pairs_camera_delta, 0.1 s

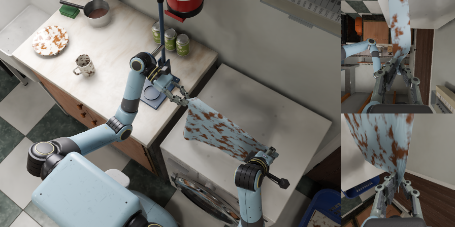R 352 136 1139, 54 -23 81, 34 -82 -46, 2. L 62 -46 1242, 77 64 2, 61 -74 30, 3. Camera 1432, -7 -42 -90

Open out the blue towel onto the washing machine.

R: position x=+1 y=+4 z=+9 rotation rx=-0.1 ry=-0.1 rz=+0.1 grip=-2 | L: position x=-1 y=+3 z=+7 rotation rx=+0.2 ry=+0.3 rz=+0.0 grip=+2
